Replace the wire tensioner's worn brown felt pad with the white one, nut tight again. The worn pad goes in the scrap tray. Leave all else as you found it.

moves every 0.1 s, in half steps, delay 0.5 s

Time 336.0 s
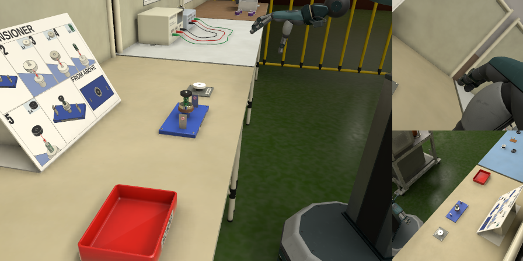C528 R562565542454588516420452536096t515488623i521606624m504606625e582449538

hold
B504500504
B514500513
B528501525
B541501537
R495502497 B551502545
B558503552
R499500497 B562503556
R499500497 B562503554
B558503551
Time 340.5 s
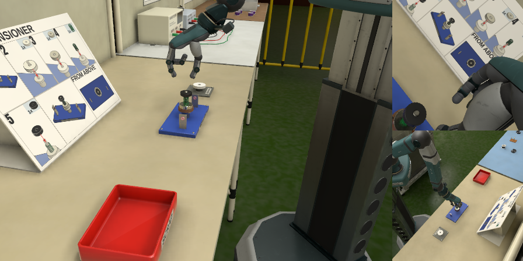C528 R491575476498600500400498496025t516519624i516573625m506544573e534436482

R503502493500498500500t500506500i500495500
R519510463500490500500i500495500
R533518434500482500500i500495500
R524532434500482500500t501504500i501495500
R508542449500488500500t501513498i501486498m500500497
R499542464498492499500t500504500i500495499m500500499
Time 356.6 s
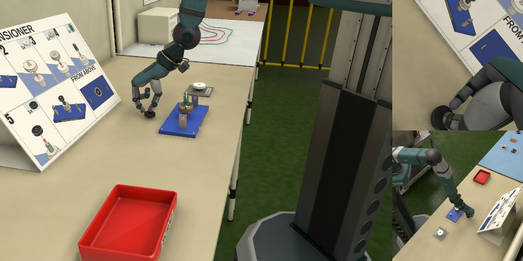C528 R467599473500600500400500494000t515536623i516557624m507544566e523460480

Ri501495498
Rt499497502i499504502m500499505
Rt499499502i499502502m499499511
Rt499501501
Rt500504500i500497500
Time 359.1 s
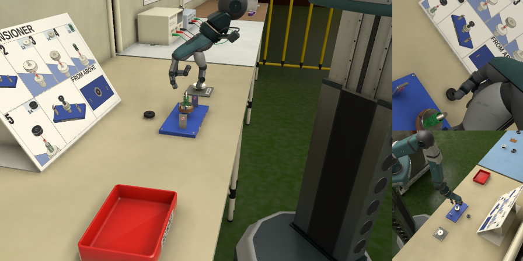C528 R495580469499600500401499489032t515514624i515579625m506544575e531440477

R499500497
R500500496
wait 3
Rt500499500i500502500m500500501
Rt500492501i502510501m500502515
Rt500483501i505519501m499514537
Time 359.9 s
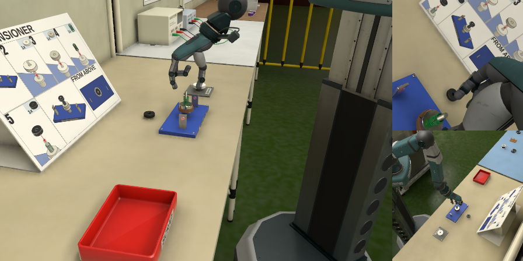C528 R495580468499600500401499489032t515514624i515579625m506544575e531440476

Rt500478499i506519500m499545546
Rt500482497i507516497m501558532
Ri504508498m502545512
Rm501523501
hold
Rm500503499
R500508500t500515501i500491501m500491499
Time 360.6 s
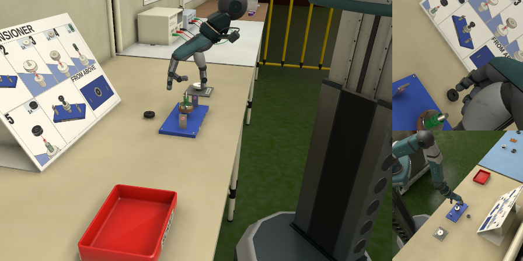C528 R495581468499600500401499489085t515492624i522602625m505584625e531440476

R500526500t500518501i500488501m500488499
R497542501t500515501i500487500m500488500
R497552501t500513500i500489500m500487500
R499552502t500507500i500488500m500488500
R502540501t500506500i500495500m500489500
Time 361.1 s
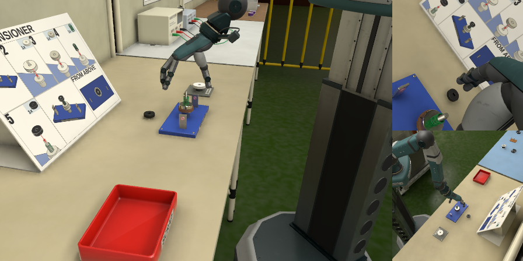C528 R495581468499600500401499489096t515492623i523603625m506604625e531441476

R500524500500500500500i500495500m500495500
R500510500t500503500i500499500m500499500
Rt501513499i500493500m500496499
Rt500502500i500499500m500499500
Rt500497500i500499500
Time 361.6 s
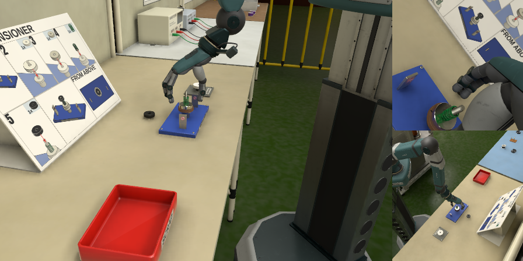C528 R495592468500600500401500489058t515511624i523584625m506585625e525452476

Rt500502501i500495500m500496501
R499500502t500504500i500495500
Ri500495500m500495500
Rt500504500i500495500m501495500
Ri500495500m501495500
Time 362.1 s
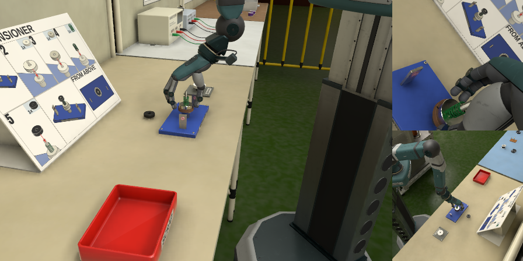C528 R495594468500600500401500489048t515517624i523580625m506580625e525453476

Rt500504500i500495500m500495500
Rt500498500i500495500m500495500
R500498500t500501500i500499500m500499500
R500492500t500507499i500498499m500498499
R500478500t501513498i500497499m500497499
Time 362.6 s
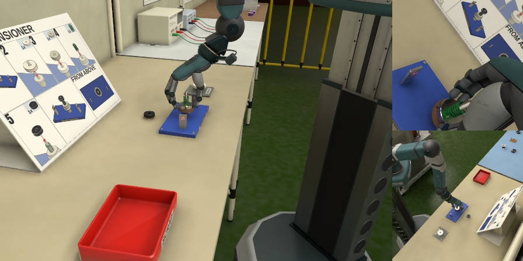C528 R495594469500600500401500489036t515521624i523572626m506573625e525453476

R500462500t501513497i500495499m500495498
R500448500
R497442501t501512498i499493499m499493498
R493448501
R479462503
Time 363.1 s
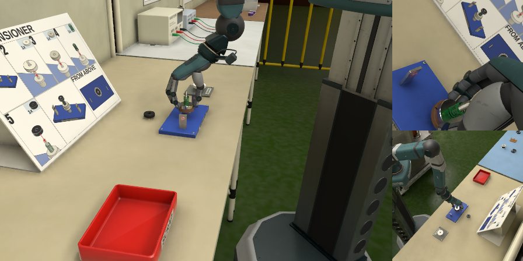C528 R495593469500600500401500489032t515523625i524569625m507571626e526451476

R455476508500502500500
R431488510500504500500
R415500512500506500500
R417516512
R429538511500504500500
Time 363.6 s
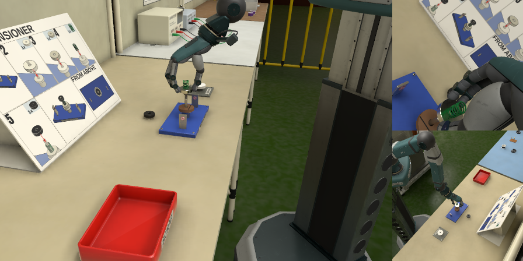C528 R494580469500600500401499489030t515524625i524569626m506570625e532439477

R446558508
R467570505
R483570503
R495562502
R499548502
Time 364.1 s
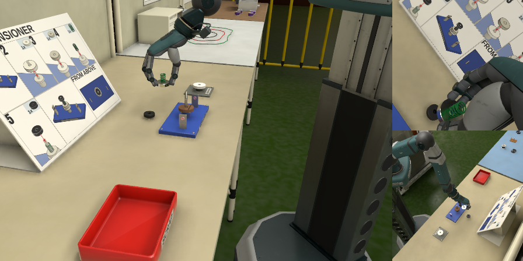C528 R475581471500600500400500493030t515524625i524569626m506570625e528445479

R502532501
R502520501
hold
hold
R500500500t500511498i499495499m501495499
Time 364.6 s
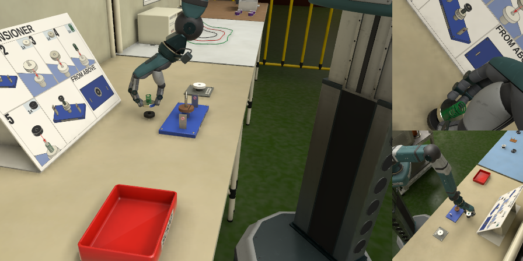C528 R468598472500600500400500494030t515524625i524569626m506570625e522462480

R500496500t500504499i500498499m500498499
R500480500t500499500i500501500m500501500
R500462500t500497500i500503500m499503500
R503436499t500496500i500505500m500505500
R507418499t500488500i500513500m500513500
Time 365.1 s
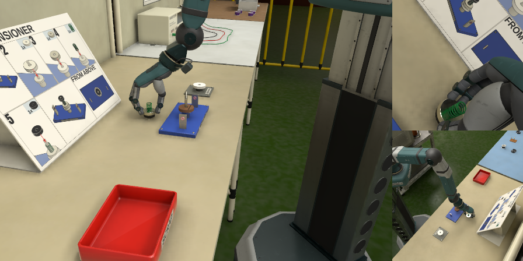C528 R468601472500600500400500494030t515524625i524569626m506570625e521464480

R526416496t500490500m500510500
R546430495501498498500i500507500
R568456492501496498500m501501500
R581480487500496500500
R581500487500496500500
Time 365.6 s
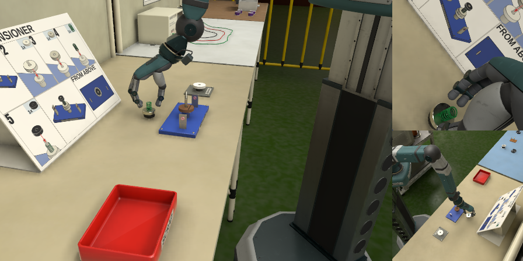C528 R469589472499600500400499494044t515517625i524576626m506577626e525452480

R569514490
R550540492501498498500t500501500
R534564494501498498500
R518570495
R508560497
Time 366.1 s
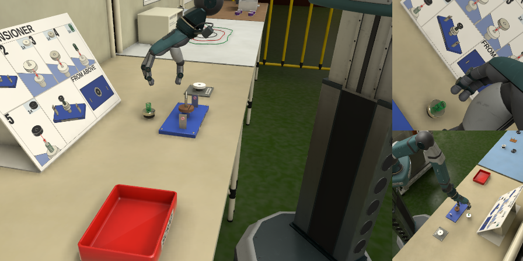C528 R486578470499600500400499491057t515511625i524583626m507583626e531439478

R503542499500500500500
R502528501
R500514500
hold
R500500500
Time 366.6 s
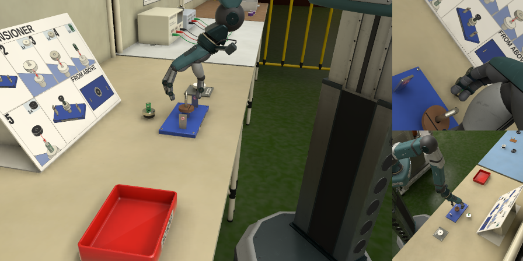C528 R495591469500600500401500489056t515511625i524583626m507583626e526452476

hold
Rt500504500i500495500m500495500
hold
Rt500504500i500495500m500495500
Rt500504500i500494500m500494500
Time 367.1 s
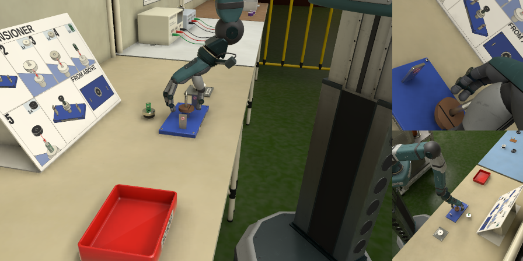C528 R495597469500600500401500489056t515511625i524583626m507583626e524456476

Rt500504500i500494500m500494500
Rt500505500i500494500m500494500
Rt500505500i500494500m500494500
Rt500500499i500497500m500499500
Rt500505499i499497499m500497499
Rt501510498i499496499m500495498
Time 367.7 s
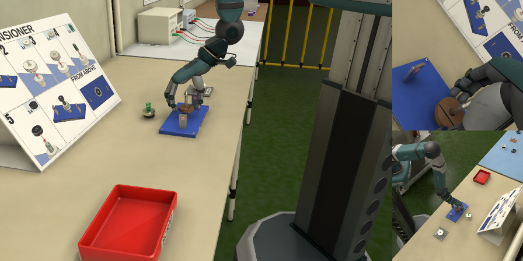C528 R495597469500600500401500489043t515517625i524575626m507575626e524456476

Rt501512498i499495499
Rt500509499i499496499
hold
R500498500
R500494500
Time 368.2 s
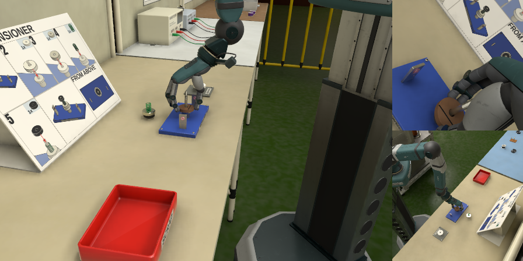C528 R495597469500600500401500489037t515518624i524571626m507572626e524456476

R500480500
R500462500
R502442501
R501430498
R501438489500498500500
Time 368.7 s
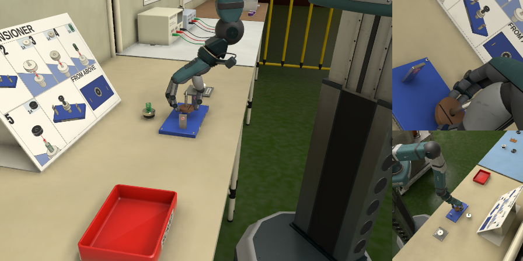C528 R495596469500600500401500489037t515519624i524571625m507572626e524455476

R496452474500494500500
R491470443500486500500
R485484414500480500500
R484496396500476500500
R485502390500476500500
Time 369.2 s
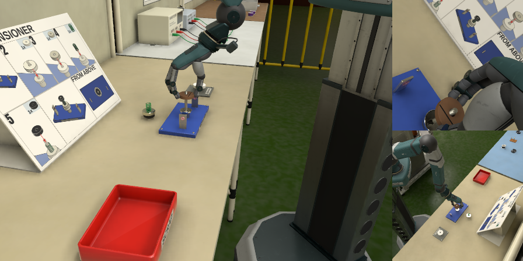C528 R495582468499600500401499488037t515519624i524571625m507572626e531441476

R484504387500476500500t500510498m499495498
R484504387500476500500t500511498i500495499
R484504387500478500500t501512498i500494499m499494498
R485504385498480499500
R486504388498482499500
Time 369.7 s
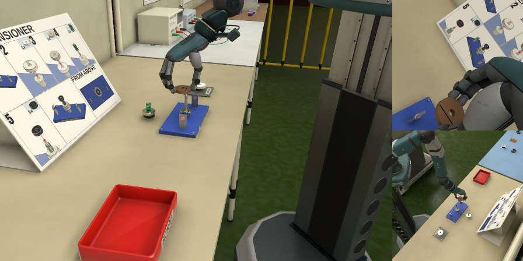C528 R492578449500600500404500473037t515519624i524571625m507572626e535439464

R486504388499482502500i499495499
R486502388499482502500
R486502388500482500500
R486504388500484500500
R486504388497486501500
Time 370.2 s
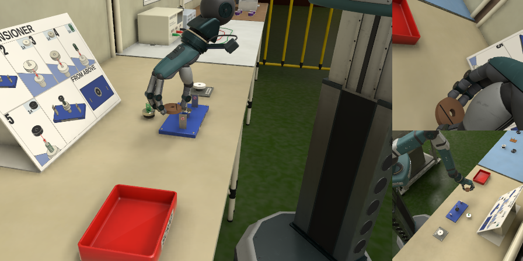C528 R487579417500600500412500452036t515519624i524570625m506572625e538444449

R485504390497486501500
R485506390499486502500
R485512394500488500500
R486522401498490499500
R489536422497492501500
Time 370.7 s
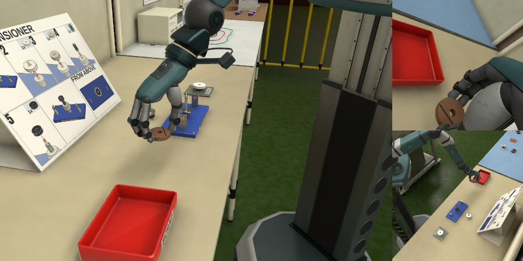C528 R483580390500600501420501440036t515519624i524570625m506572625e541453436

R493544448
R496540474497498501500
R498532490t500512498
hold
R500506500
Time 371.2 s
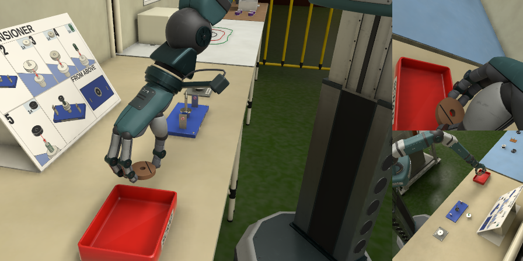C528 R479584363501600501427501432036t515519624i524570625m506572625e543470427

hold
hold
R502516501
R502534501500498500500
R503544499
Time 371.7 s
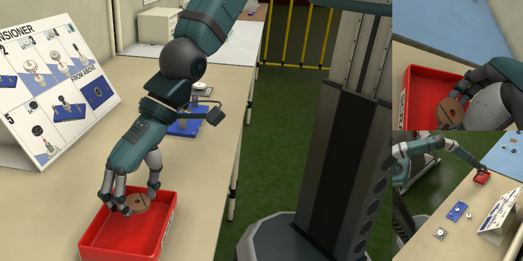C528 R479592357500600500428500431036t515519624i524570625m506572625e543479425

R503542499
R503532499
R502522501
hold
hold
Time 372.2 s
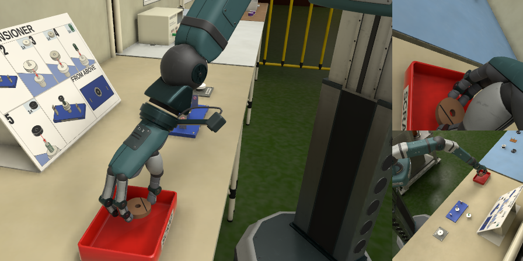C528 R479596357500600500428500430036t515519624i524570625m506572625e543485425

R500500500
hold
Rt500509499i499496499m501496499
Rt500503500i500499500m500498500
R500494500t500499500i500501500m500501500
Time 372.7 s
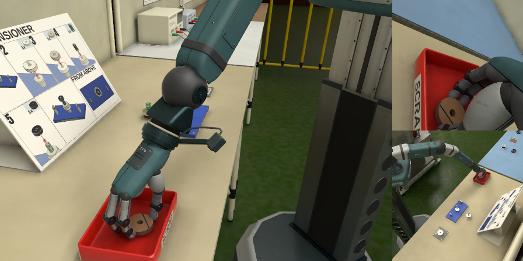C528 R479603357500600500428500430036t515519624i524570625m506572625e544490425

R500476500t500497500i500503500m499503500
R499452502500500500500t500495500i500505500m500505500
R501424507t500492500i500510500m500509500
R502404519500502500500t500496500i500508500m501507500
R508410545500504500500
R511430576501508498500
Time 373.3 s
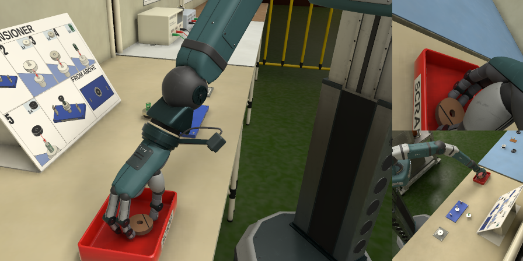C528 R480602357500600500428500430039t515517625i524571626m506573626e544488425

R514458599501510498500
R516482609501512498500
R515498615501514498500
R515500615501514498500
R517500616501516498500
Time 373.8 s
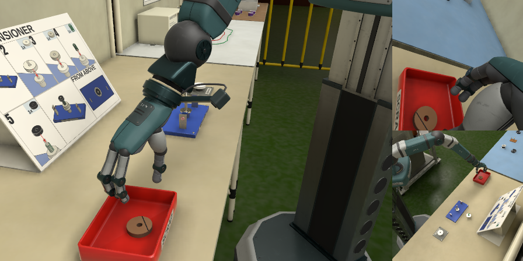C528 R481582364499600499427499432055t515511625i524581625m506582626e543462429

R516502618501516498500
R514502617503516499500
R515502615503518499500
R515500615500520500500
R514500617500520500500
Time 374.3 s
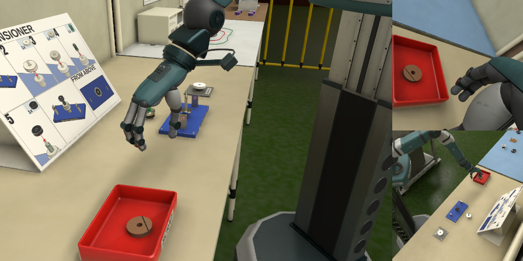C528 R485578393499600499419499441055t515512625i524581625m506582626e541447440

R514500617501522498500
R514502617501522498500
R516502618502524501500
R516502618502524501500
R514500617501526498500
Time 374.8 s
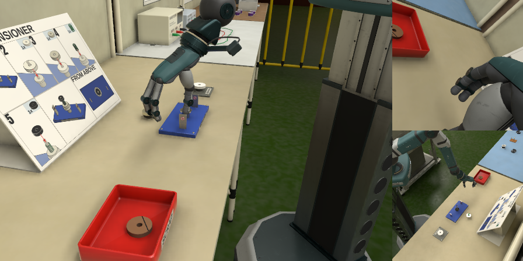C528 R489578423499600499410499456055t515512625i524581625m506582626e537441453

R514500619501528498500
R515500619500528500500
R516500618502528501500
R516500618502530501500
R517500620501530498500
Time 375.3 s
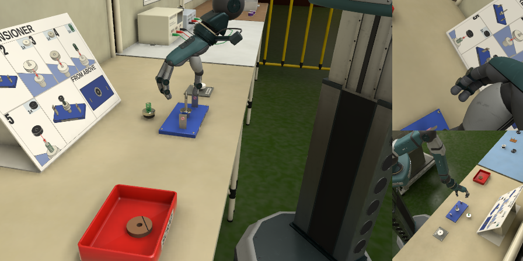C528 R494578453499600499403499476055t515512625i524581625m507582626e534438469

R517500620501530498500
R517500620500532500500
R517502620502532501500
R518504618502530501500
R517512616501530498500
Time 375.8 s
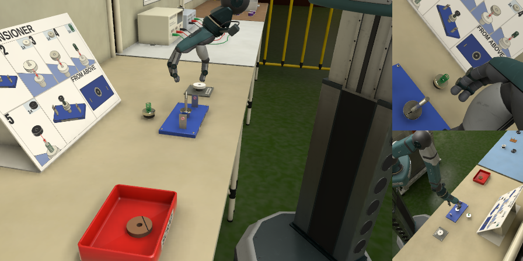C528 R498578483499600499400499503055t515512625i524581625m507582626e533437489

R516524609501528498500
R512542583502520501500
R508554554502512501500
R504548528
R501534512
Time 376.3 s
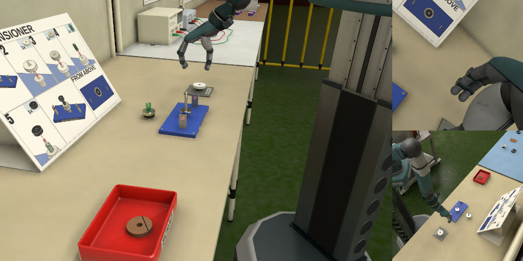C528 R502578513499600500405499531055t515512625i524581625m507582626e536438509

R501516503
R502506501500500500500
hold
hold
R501512498i500501500
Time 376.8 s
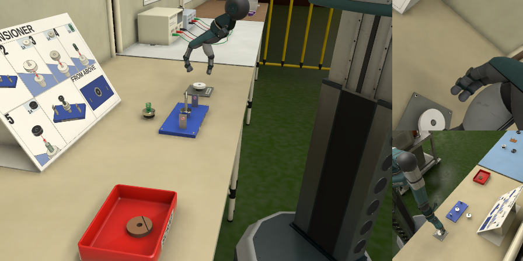C528 R504589529500600500410500543055t515512625i524581625m507582626e534449519

R502528496
R502538496
R502538496
R499530497
R501520498
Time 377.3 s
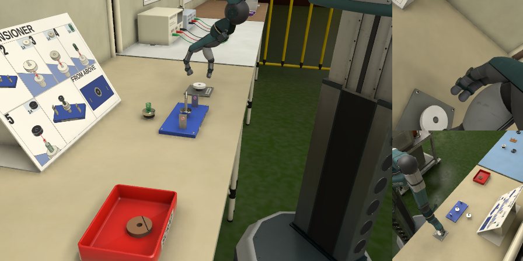C528 R504593529500600500410500544055t515512625i524582625m507582626e533451519

R500510500
hold
hold
hold
Rt501505500i500495500m500495500
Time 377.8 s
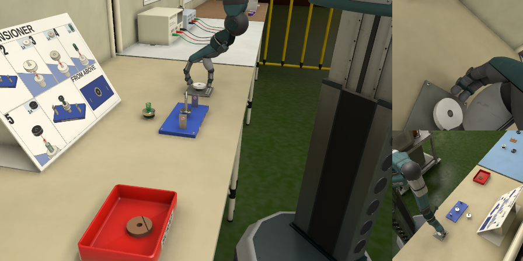C528 R504600528500600500410500543055t515512625i524582625m507582626e530459520

hold
Rt500505500i500495500m500495500
Rt500504500i500495500m500495500
Rt500504500i500495500m500495500
Rt500504500i500495500m500495500
Rt500499500i500495500m500499500
Rt500499500i500494500
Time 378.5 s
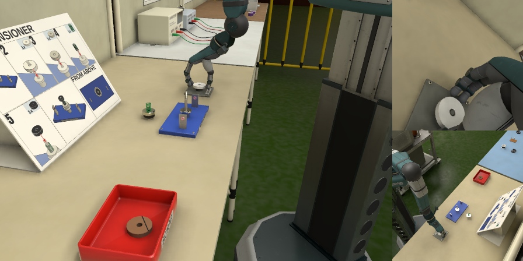C528 R505601528500600500410500543047t515516625i524578625m506578626e530460520

Rt500505499i500499499m500497499
Rt501511498i499498499m500495498
Rt501509499i499499499m500496499
R500498500t500508499i499497500
R500490500t500509499m500496499
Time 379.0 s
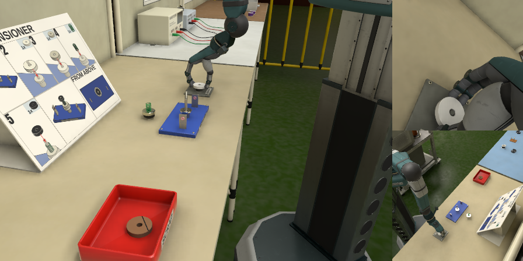C528 R504601528500600500410500543040t515517625i524571626m506573626e530460520

R500478500m500495499
R499458497500498500500i500496499
R499434493
R497422477500494500500
R492422455500488500500t500510498i499496499
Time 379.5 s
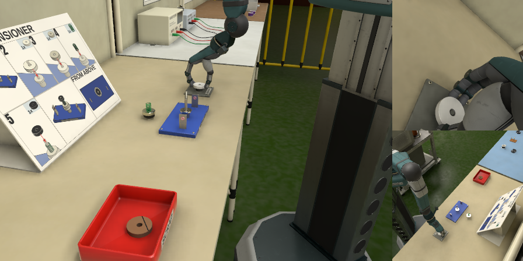C528 R504600528500600500410500543037t515519624i524572626m506572625e531459520

R488440431500482500500t501511498i499495499m500494498
R484468411500476500500t501512498
R482488401500474500500
R482498397498472499500
R481500394498472499500
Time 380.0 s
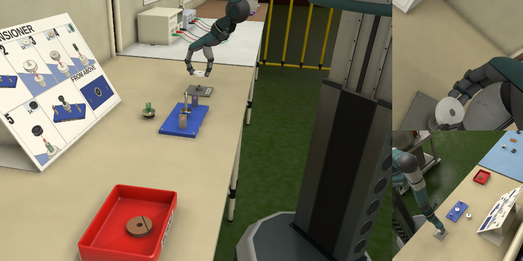C528 R504585525499600500408499540037t515519624i524571625m506572626e535442514

R481500392500472500500
R481500394500472500500
R482502397498474499500
R486502406498476499500
R489502420499480502500
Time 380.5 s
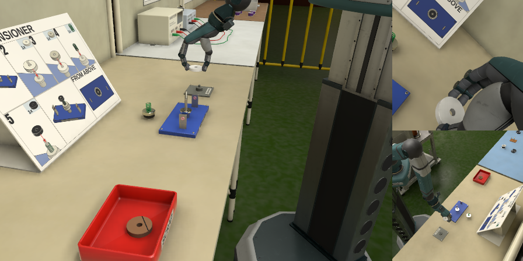C528 R500579501500600500402500519037t515520624i524571625m507572625e533438497

R490506440499486502500
R495510463498492499500
R498510479498496499500
hold
hold
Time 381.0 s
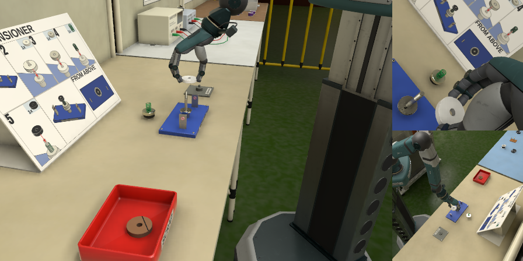C528 R496579476500600501400500494037t515520624i524571625m507572625e532439480

hold
R500506500
R498514499
R498518499
R500522500
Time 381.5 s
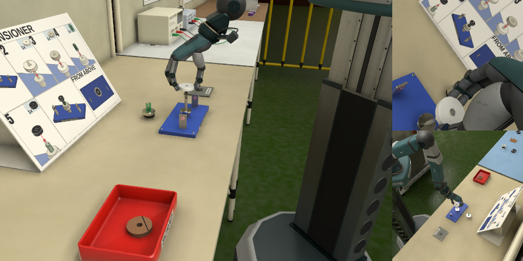C528 R495581469500600500401500489037t515520624i524571625m507572625e531440477

R500532500
R500544500
R500548500
R500544500
R500532500
